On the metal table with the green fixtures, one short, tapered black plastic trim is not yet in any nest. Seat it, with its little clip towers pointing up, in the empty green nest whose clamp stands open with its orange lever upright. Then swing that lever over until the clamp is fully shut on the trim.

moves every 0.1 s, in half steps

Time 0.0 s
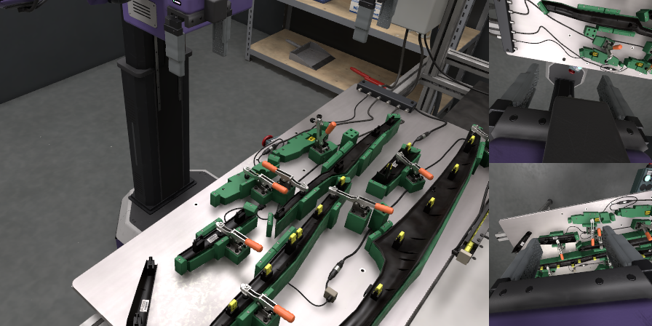C540 R483597435500600500565500576094e405570450 L571603490500600500435500424094e546536569

R500500500500500500460
R496510490499496503460
R492526472500488504467
R485546446500478507500
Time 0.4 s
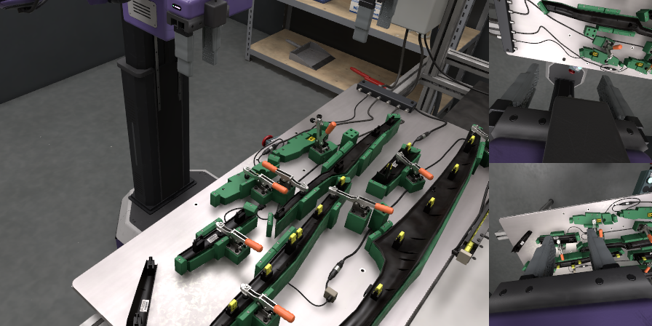C540 R482599433499600500562501578050e405571450 L571603490500600500435500424094e546536569

R480564423500470512500
R475578409500464514500 L500500500
R473586401501462516500
R471590398501460516500
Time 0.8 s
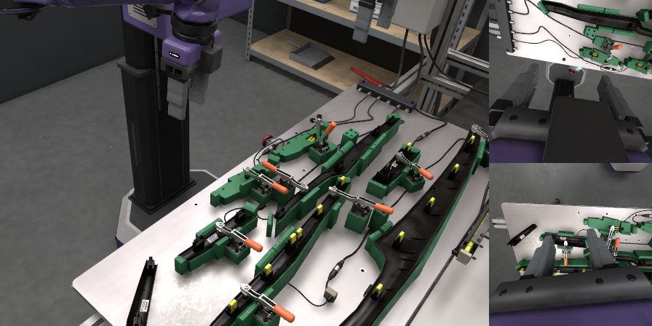C540 R478612418491600500545505589050e406572449 L571603490500600500435500424094e546536569

R471590398502458515500
R470588396504458517500
R471588395504458517500
R471590395504458517500
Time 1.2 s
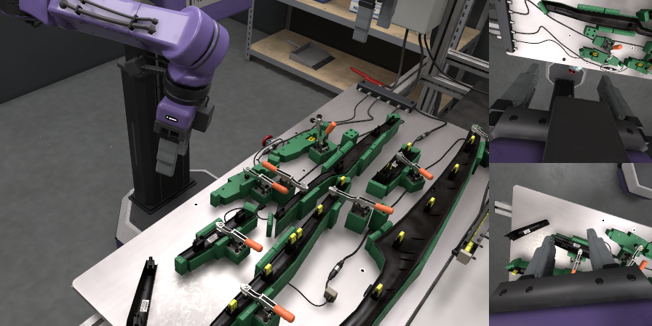C540 R473628400481598499522505598050e412573446 L571603490500600500435500424094e546536569

R471590395505458516500
R475584400505460516500
R475578409506464513500
R481564425505470511500
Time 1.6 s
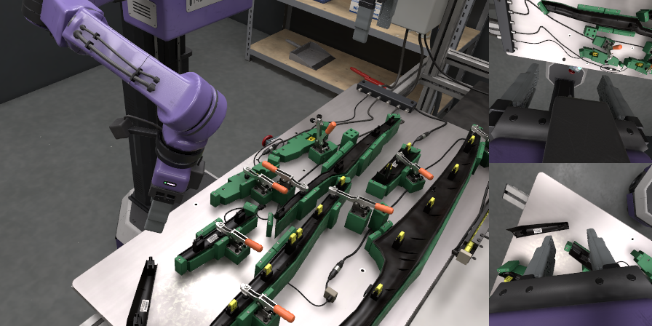C540 R469642384472596498499501600050e424576443 L571603490500600500435500424094e546536569

R484550441503476508500
R491532460502484506500
hold
hold
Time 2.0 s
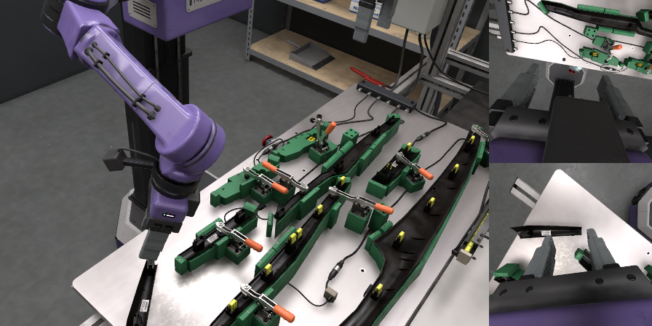C540 R467647377469595497490499599050e431579442 L571603490500600500435500424094e546536569

hold
hold
hold
R500504500500500500490
R498526504
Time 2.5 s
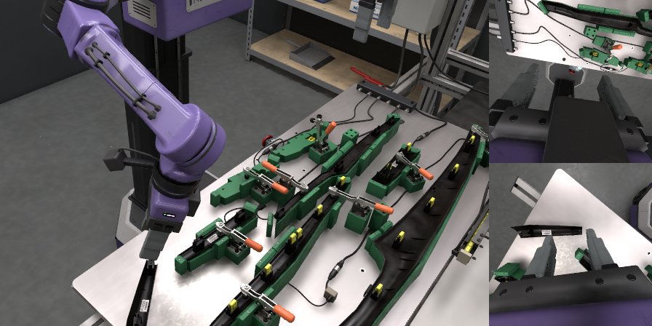C540 R467647377469595497490500599040e431579442 L571603490500600500435500424094e546536569

R494552509
R492570510
R491572508
R493564504
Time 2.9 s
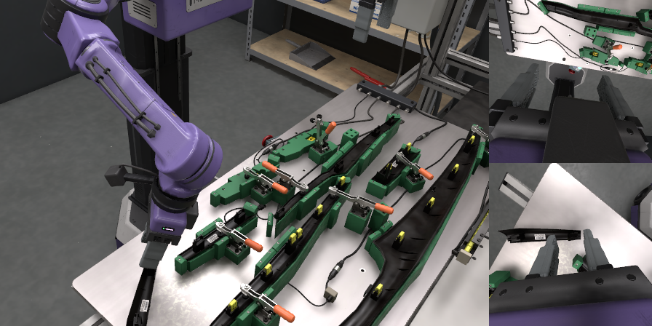C540 R466657378469595497490500599040e431583442 L571603490500600500435500424094e546536569

R494550502
R497530499
hold
hold
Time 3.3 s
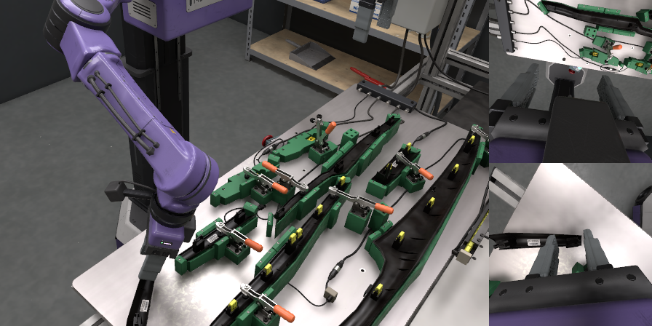C540 R465664378469595497490500599040e431586441 L571603490500600500435500424094e546536569

R501500502
hold
hold
R500500500500500500460
hold
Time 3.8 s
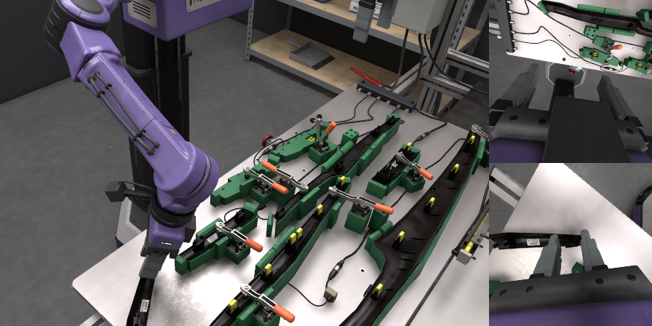C540 R465664378469595497490500599019e431586441 L571603490500600500435500424094e546536569

hold
hold
R500492500
R501478502
R499458503
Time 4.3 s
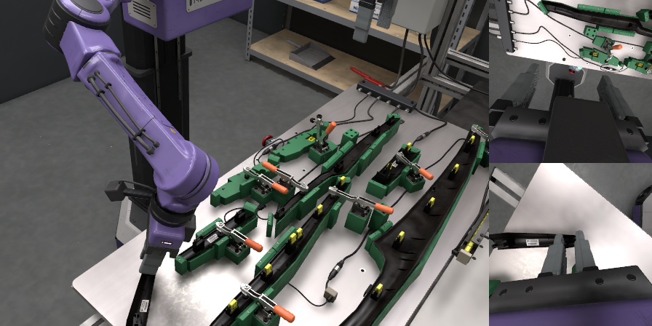C540 R465663378469595497490500599018e431585442 L571603490500600500435500424094e546536569

R498442508
R495432515
R493434523
R494448520
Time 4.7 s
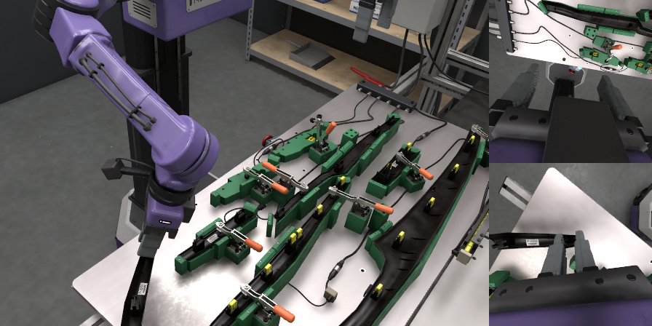C540 R465653380469595497489500599018e427580442 L571603490500600500435500424094e546536569

R495470515500502500500
hold
hold
hold
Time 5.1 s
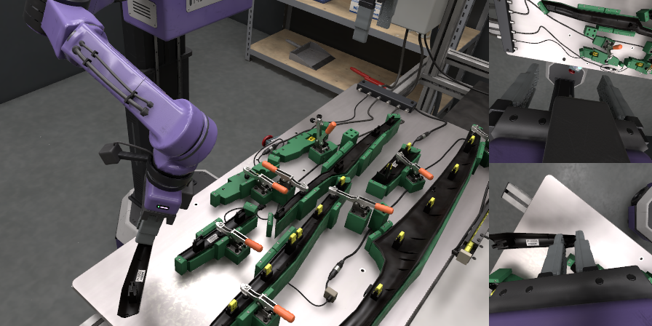C540 R464649382469595497490500600018e424579443 L571603490500600500435500424094e546536569

hold
R512476519503484498500
R526452538507464493500
R543440565511440488500
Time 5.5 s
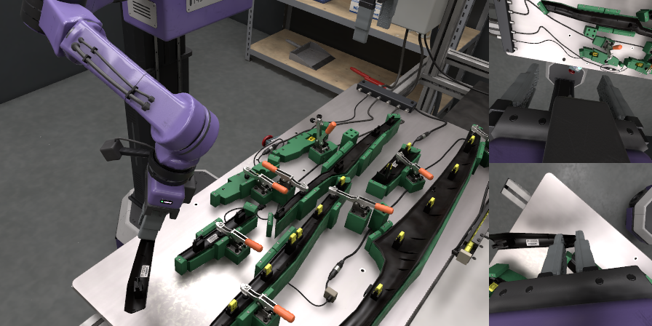C540 R466646384471596496483499598018e422577443 L571603490500600500435500424094e546536569

R552444586515426486500
R558462598514414484500
R558478603512410485500
R558492603510408486500
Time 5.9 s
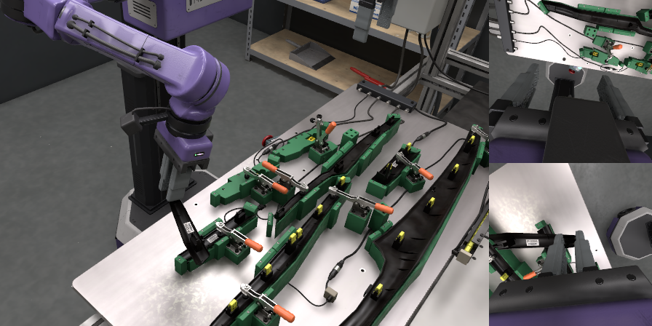C540 R475639399482598492440496580018e413575446 L571603490500600500435500424094e546536569

R559498605509408487500
R559500605504408488500
R559500605501406487500
R559498605497406488500
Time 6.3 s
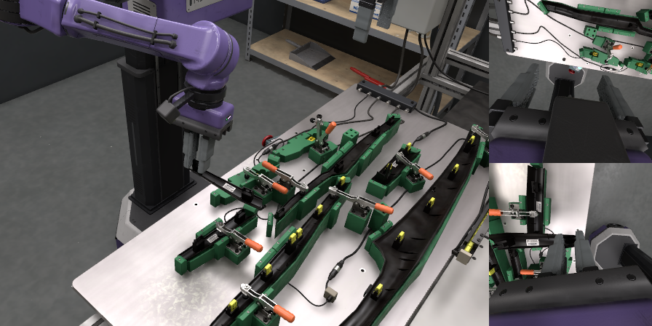C540 R485638417494599488407499537018e408576447 L571603490500600500435500424094e546536569

R559500605495406489500
R558500606492408491500
R559500605490408492500
R560500606486408492500
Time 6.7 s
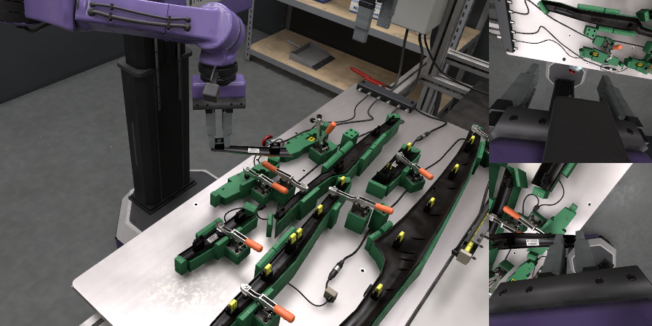C540 R495638434507598484401504484018e407576447 L571603490500600500435500424094e546536569

R564502609484408494500e528490492
R572508610482412495500e551486487
R581514612481420496500e572478483
R590526601483438496500e601470483
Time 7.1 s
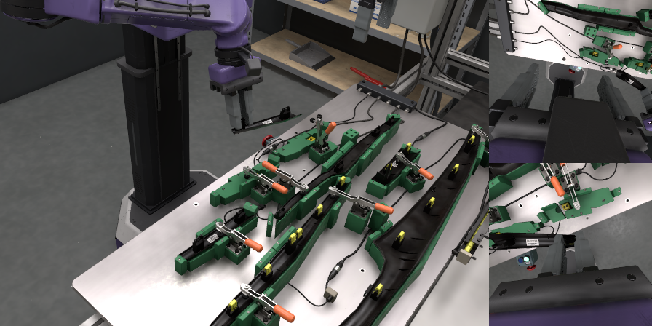C540 R506639452519596480422502437018e415573445 L571602490500600500435500424094e546536569

R594534592491460496500
R585538571496480498500
R570534555
R544524532
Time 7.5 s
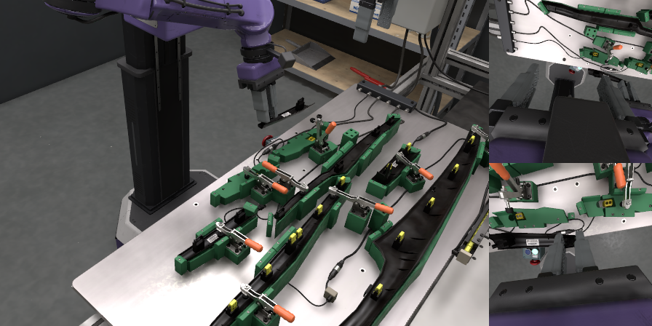C540 R520645466523595479435499424018e434569444 L572603490500600500435500424094e546536569

R522512517
hold
R501500502
hold
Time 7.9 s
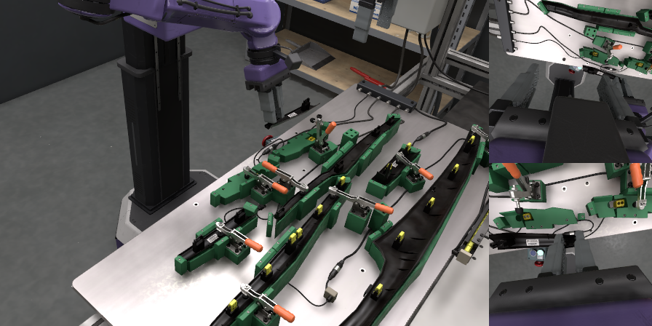C540 R523646468524595479435500424018e438569444 L571603490500600500435500424094e546536569

hold
R515516486
R529532472
R540546463
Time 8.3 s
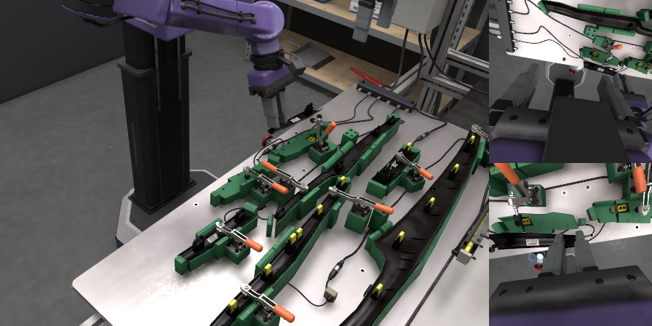C540 R526649465524595480435500424018e439570444 L571602490500600500435500424094e546536569

R539550464
R527544476
R513538487
R505530497
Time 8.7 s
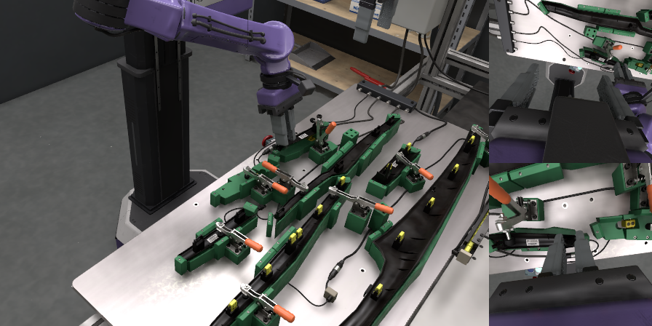C540 R530657461524595480435500424018e444574444 L572603490500600500435500424094e546536569

R502526499
hold
hold
R499506498
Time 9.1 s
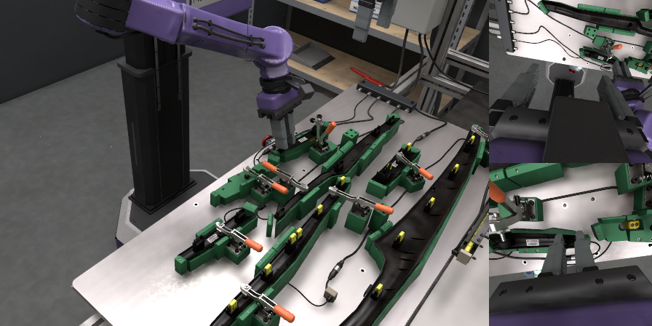C540 R530659461524595479435500424018e445575444 L571602490500600500435500424094e546536569

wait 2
R499502503
R497498507
R497500507
R498502504
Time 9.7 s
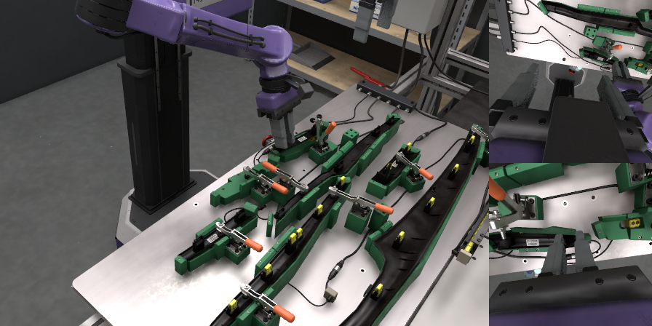C540 R530659462524595479435500424018e445575444 L571603490500600500435500424094e546536569

hold
hold
R498502501500500500515
R500502500500500500506
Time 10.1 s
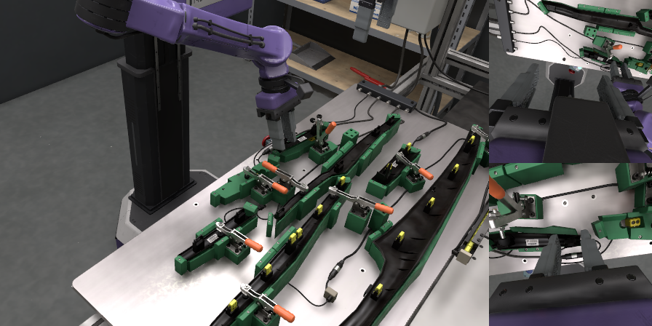C540 R530659462524595479435500424033e445575444 L571603490500600500435500424094e546536569

hold
hold
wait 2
R500492500
R500476500
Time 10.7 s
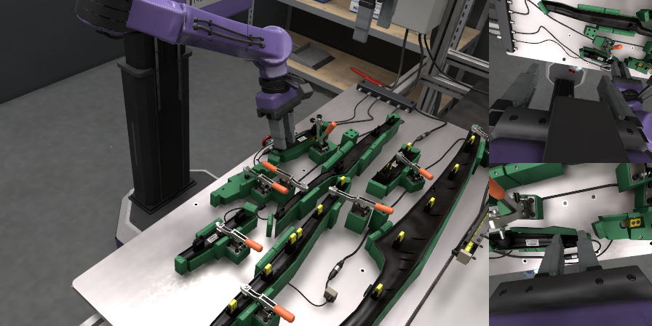C540 R530659462524595479435500424024e445575444 L571603490500600500435500424094e546536569

R502458503504502502500
R506444506509506506500
R514436510517514515500
R524432516528522525500
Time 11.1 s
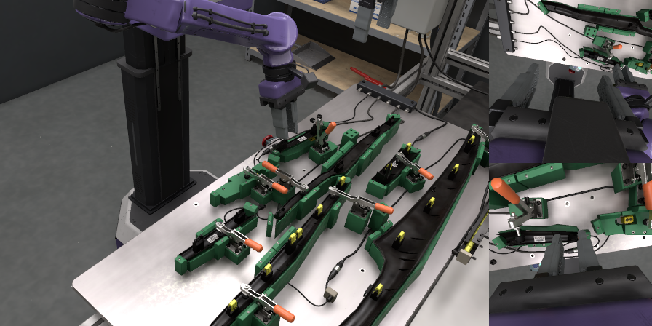C540 R531651462520596482433501426024e445572444 L571602490500600500435500424094e546536569

R529434520532526532500
R530442521531526530500
R521458518524518523500
R511476510
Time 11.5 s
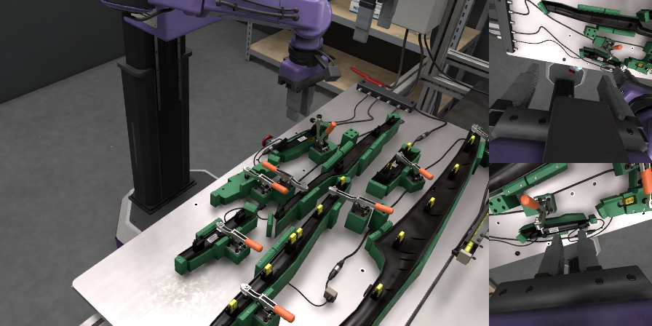C540 R535641465502600498422500437024e454568448 L572603490500600500435500424094e546536569

hold
hold
R500500500
hold
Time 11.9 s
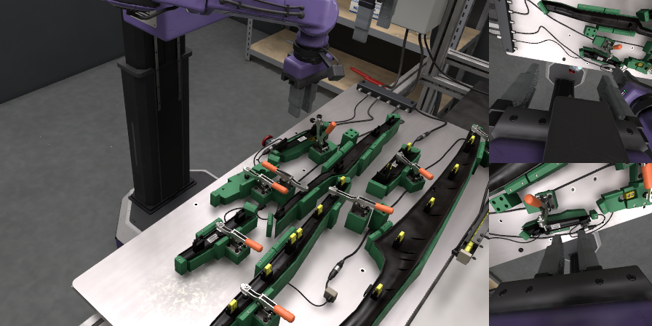C540 R536639466500600500422500438024e456568448 L571603490500600500435500424094e546536569

hold
hold
R518502505500500500476
R538504511
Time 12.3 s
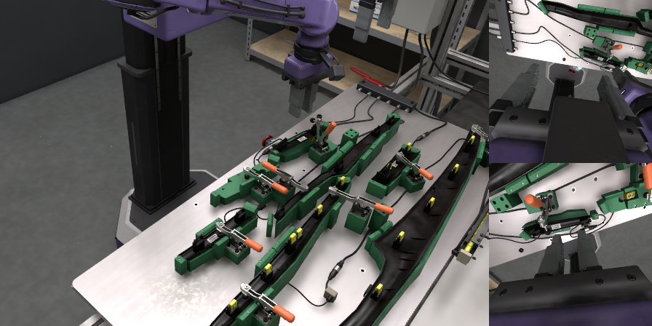C540 R536640466500600500422500438020e456568448 L571603490500600500435500424094e546536569

R556506514
R562508513
R556508502
R543510494
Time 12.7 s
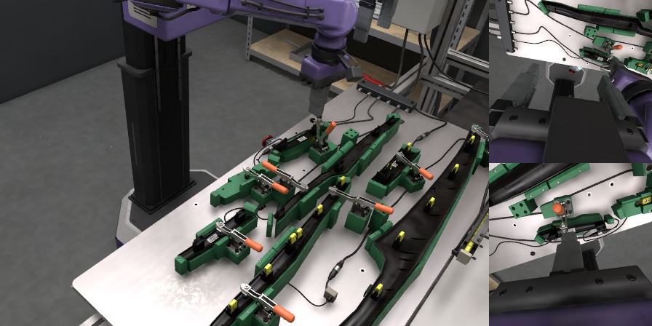C540 R546641468500600500422500438000e465569452 L572603490500600500435500424094e546536569

R531510482
R524510478
R522510472
R525508468
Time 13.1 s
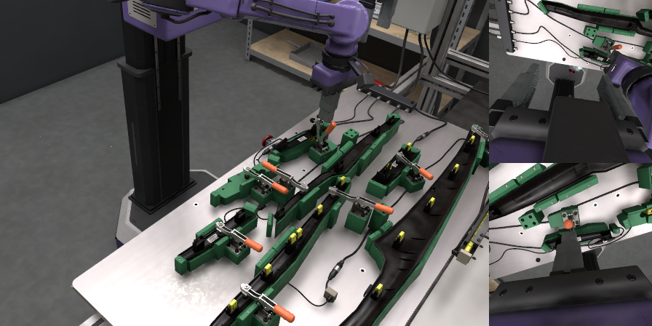C540 R551643465500600500422500438000e470571454 L571603490500600500435500424094e546536569

R526510467
R526512467
R525518468
R522522472
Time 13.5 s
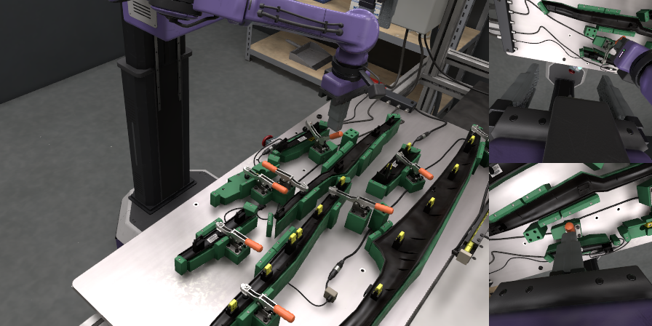C540 R555645459500600500422500438000e473573455 L571603490500600500435500424094e546536569

R519528474
R516530480
R513528483
R510528489
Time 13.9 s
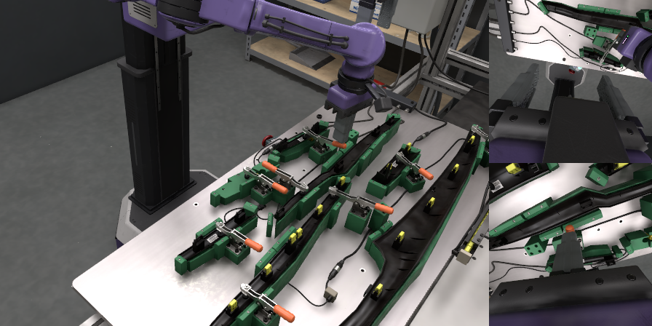C540 R558649455500600500422500438000e476577457 L571603490500600500435500424094e546536569

R508524490
R506520494
R504514495
hold
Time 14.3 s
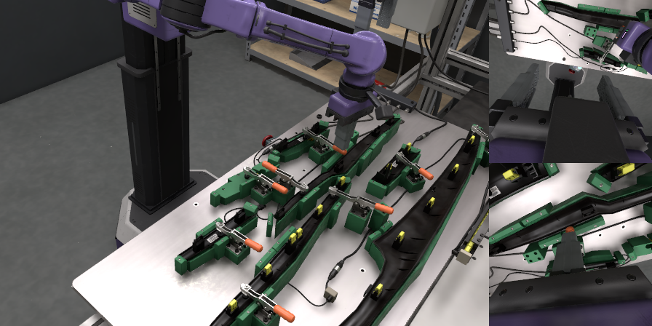C540 R559652454500600500422500438000e478579457 L571602490500600500435500424094e546536569

hold
hold
R502478499500500500540
R499448498500500500540
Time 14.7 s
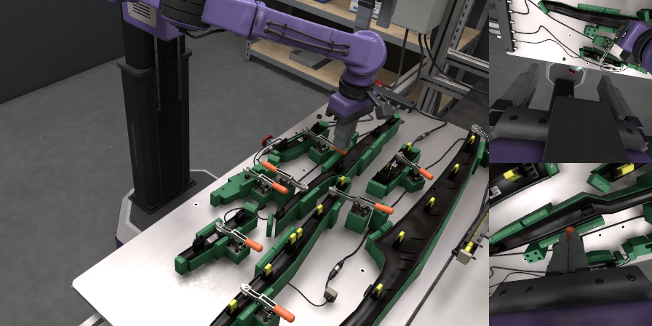C540 R559651454500600500422500438021e478579457 L571603490500600500435500424094e546536569

R487410506500500500540
R467392516500500500540
R448388526500500500540
R437398531500500500520
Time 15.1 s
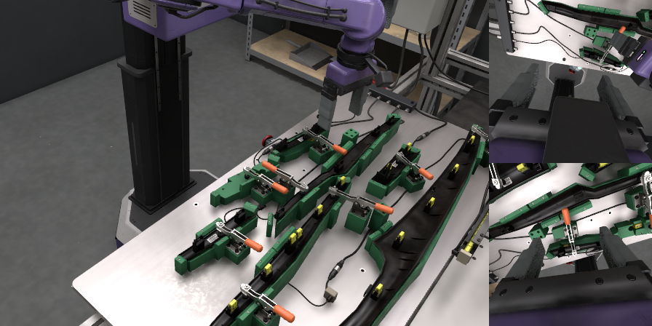C540 R554634456501600500422500438094e472569456 L571602490500600500435500424094e546536569

R440416529
R449436525
R470460517
R485482510
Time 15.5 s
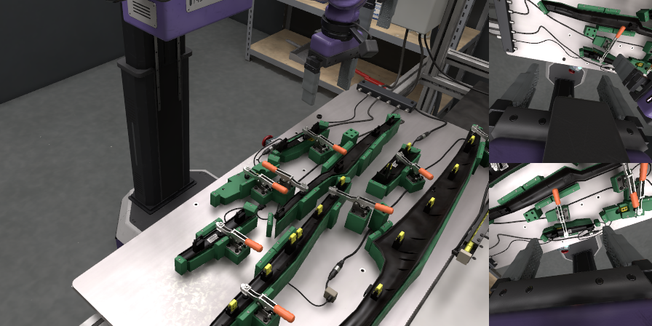C540 R546623460501600499422500438094e463562453 L571603490500600500435500424094e546536569

hold
hold
hold
hold
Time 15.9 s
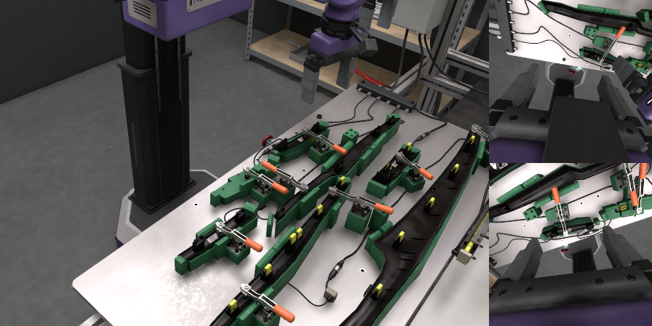C540 R546623460500600500422500438094e462562453 L571603490500600500435500424094e546536569

hold
hold
hold
hold
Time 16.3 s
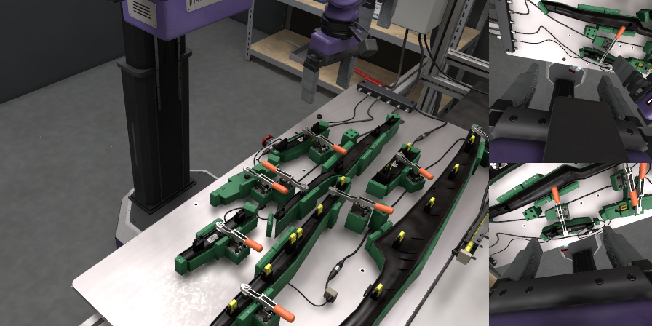C540 R546623460500600500422500438094e463562453 L571603490500600500435500424094e546536569

hold
hold
hold
hold
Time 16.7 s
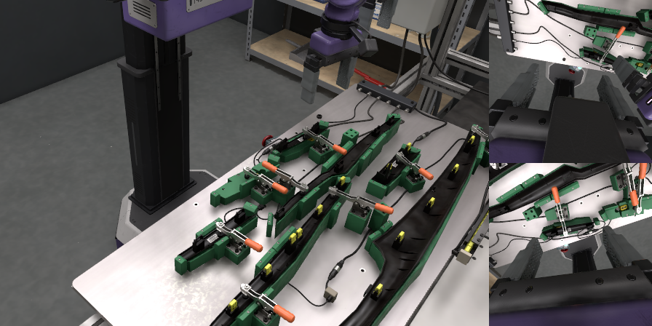C540 R546623460500600500422500438094e463562453 L571603490500600500435500424094e546536569

done
